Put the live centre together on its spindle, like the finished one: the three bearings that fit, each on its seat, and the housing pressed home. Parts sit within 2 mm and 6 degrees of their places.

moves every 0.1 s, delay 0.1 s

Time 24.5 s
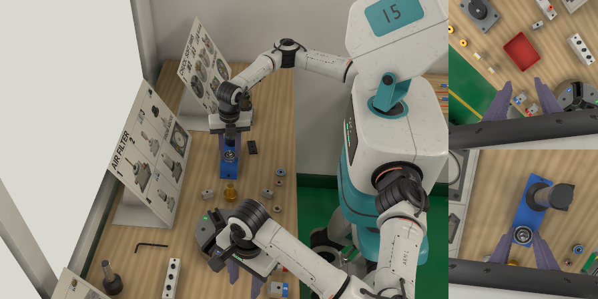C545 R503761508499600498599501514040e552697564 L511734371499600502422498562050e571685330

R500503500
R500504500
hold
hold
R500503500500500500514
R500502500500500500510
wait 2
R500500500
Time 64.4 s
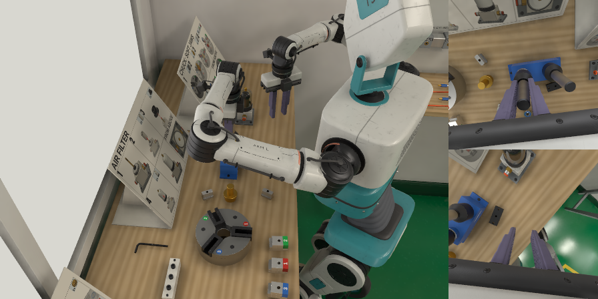C545 R546744542500600498591501541035e601689590 L503745507500600502510498599023e488674433

hold
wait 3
L500498500
L500499500
L500500499
L500500499
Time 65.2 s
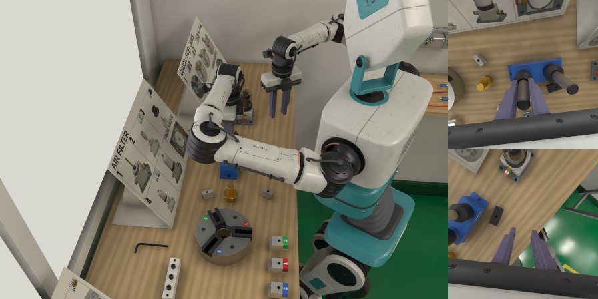C545 R546744542500600498591501541035e601689591 L503747507500600502510498599023e488675433

L500500499
L500500500
L500501500
L500501501
L500502500
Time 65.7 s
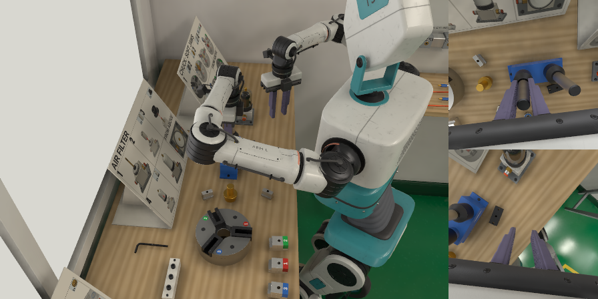C545 R546744542500600498591501541035e601689591 L503748506500600502510498599023e488675433

L500502500
L500502499
L500502500e500499499
L500502500e500499499
L500502500e500499500
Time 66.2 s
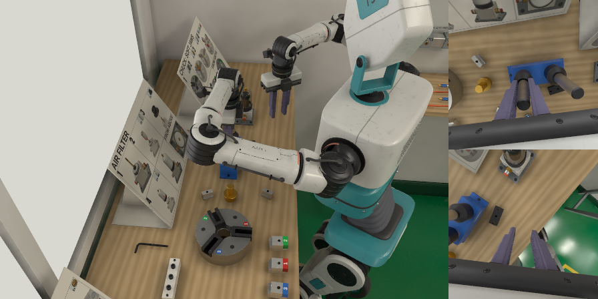C545 R546744542500600498591501541035e601689591 L503750506500600502510498599023e488676433

L500502500
L500502500
L500502500
L500501500
L500501500
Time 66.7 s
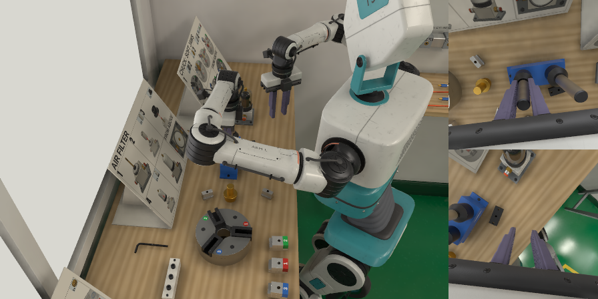C545 R546744542500600498591501541035e601688591 L503752506500600502510498599023e488677433

L500502500
hold
L501503500
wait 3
L500503500
L500504500
L500506500
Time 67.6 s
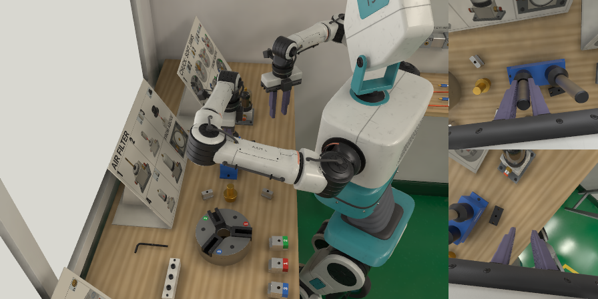C545 R546744542500600498591501541035e601688591 L503752506500600502510498599023e488677433

hold
L500507500
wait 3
L500506500
L500504500
L500502500
L501501500
L501499501
L501497501
L501496500
hold
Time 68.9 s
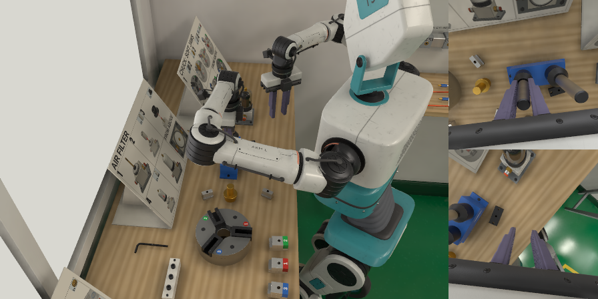C545 R546744542500600498591501541035e601688591 L503752507500600502510498599023e488677434

L500495499
hold
hold
hold
L501496500
hold
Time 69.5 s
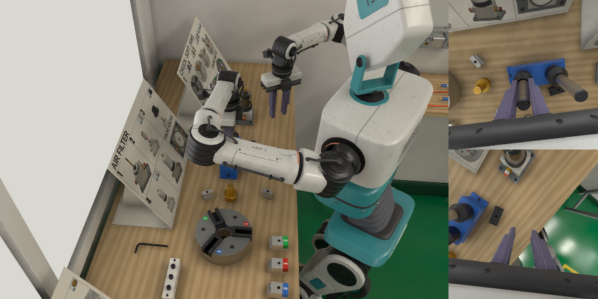C545 R546744542500600498591501541035e601688591 L503752506500600502510498599023e488677433

L501495500
L501495500
hold
hold
hold
L500495499
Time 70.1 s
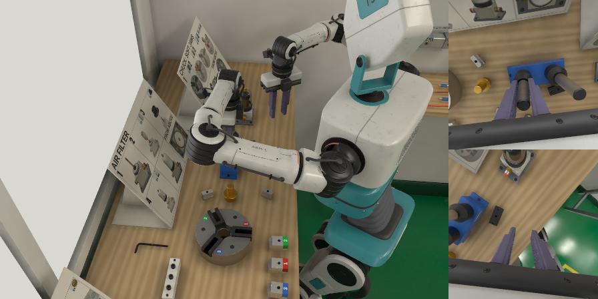C545 R546744542500600498591501541035e601688591 L503751506500600502510498599023e488676433

L500493499
L501489500
L501487500
L501486500
L500486500
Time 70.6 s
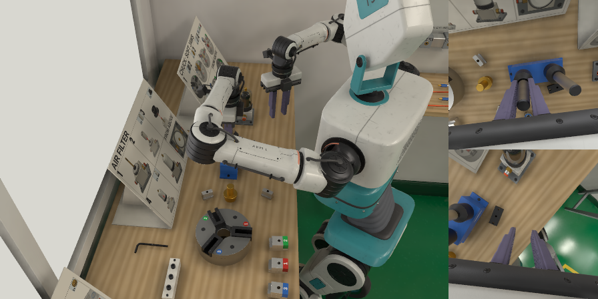C545 R546744542500600498591501541035e601688591 L503747506500600502510498599023e488675433

L500485501
L500485501
L500488501
L500492500
L500495500
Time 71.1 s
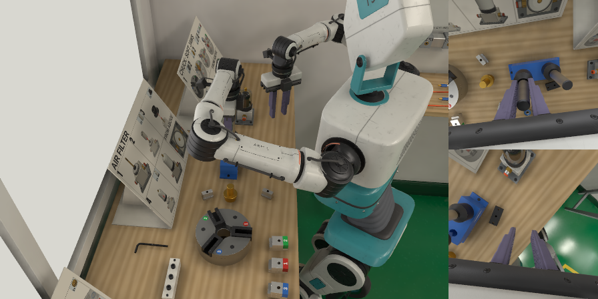C545 R546744542500600498591501541035e601688591 L503741507500600502510498599023e489673433

L500496500
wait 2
L500498499
L500499499
L501500499
L501501499
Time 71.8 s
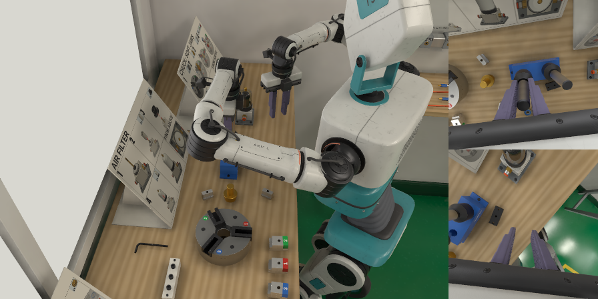C545 R546744542500600498591501541035e601688591 L503741506500600502510498599023e489673433

L501503499
L501504500
L501504500
L501504500
L500504500e500500500
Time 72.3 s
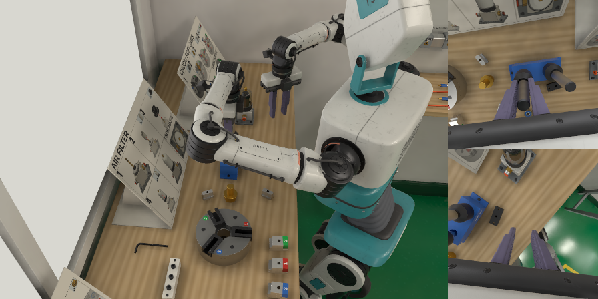C545 R546744542500600498591501541035e601688591 L503744506500600502510498599023e488674433

L500504500e500500499
L500503500e500501500
L501504500e500500500
L501504500
L501504500
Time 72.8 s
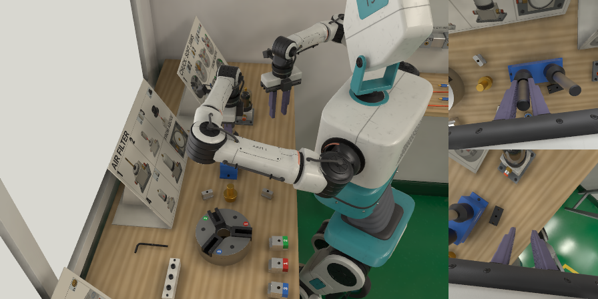C545 R546744542500600498591501541035e601689591 L503748506500600502510498599023e488675433

L500503500
L500503500
L500502499
L500501499
L500500500
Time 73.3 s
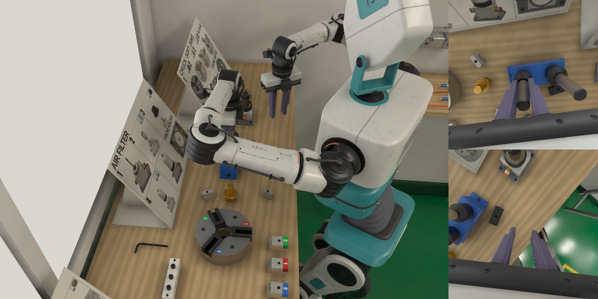C545 R546744542500600498591501541035e601688591 L503751506500600502510498599023e488676433

hold
L500498500
hold
hold
L500500499500500500523
hold
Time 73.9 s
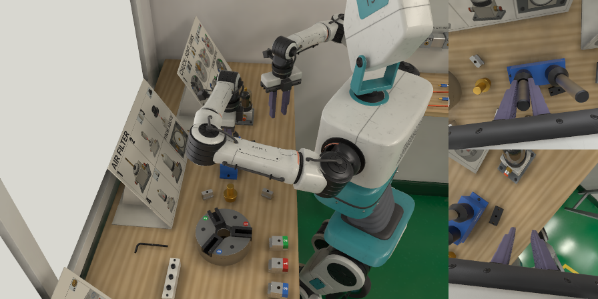C545 R546744542500600498591501541035e601688591 L503752506500600502510498599023e488677433

L501499499
hold
hold
L500499500
hold
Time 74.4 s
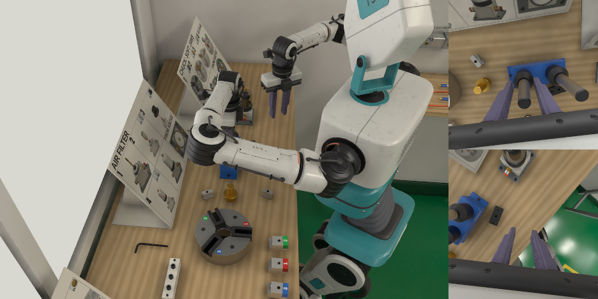C545 R546744542500600498591501541035e601688591 L503752506500600502510498599046e488676433

hold
hold
L500497500
L500493500
L500487500
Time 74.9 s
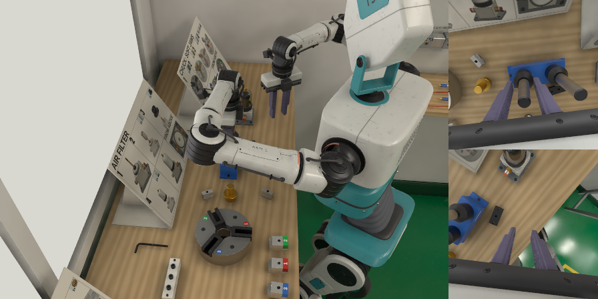C545 R546744542500600498591501541035e601689591 L503751506500600502510498599046e488676433

L499483500
L499477500
L500473500
L501470500
L501468501
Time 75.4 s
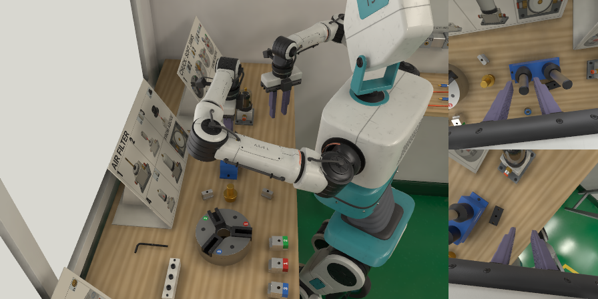C545 R546744542500600498591501541035e601688591 L503739506500600502510498599046e489672432

L500466501
L500467498e506483499
L501472489
L502480478
L501489470
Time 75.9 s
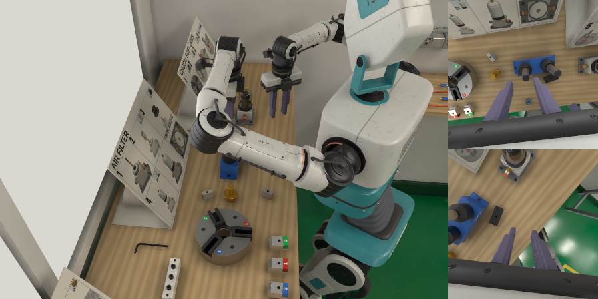C545 R546744542500600498591501541035e601688591 L503722503500600502510498599046e491664431

L500496467
L499500468
L498501471
L499501476
L500500480
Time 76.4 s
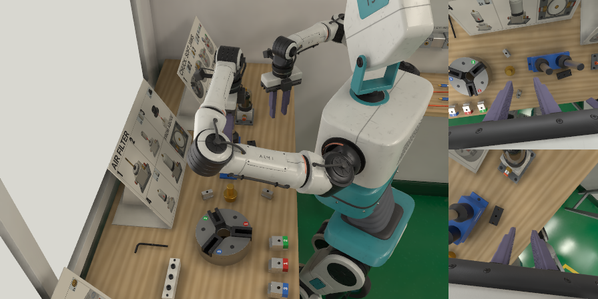C545 R546744542500600498591501541035e602688591 L503721487500600502510498599046e491666415

L500500486
L500500491
L500500495
hold
hold
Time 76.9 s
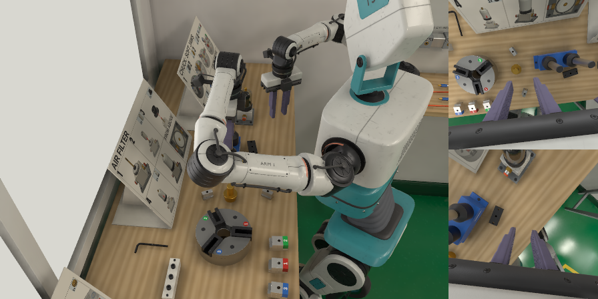C545 R546744542500600498591501541035e601688591 L503721481500600502510498599046e491668408

hold
hold
hold
hold
hold
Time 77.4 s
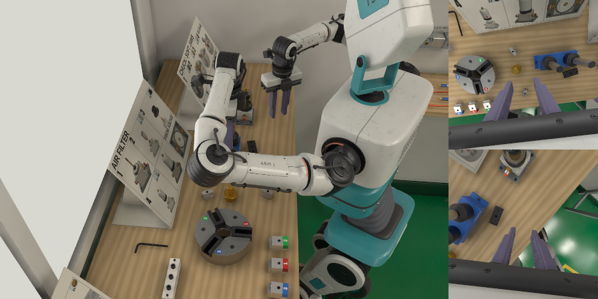C545 R546744542500600498591501541035e601688591 L503721481500600502510498599046e491668408

hold
hold
hold
hold
hold
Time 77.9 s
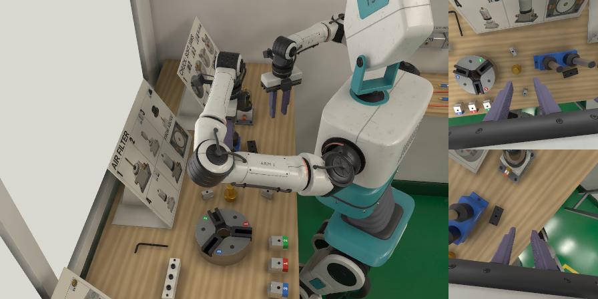C545 R546744542500600498591501541035e601688591 L503721481500600502510498599046e491668408

done
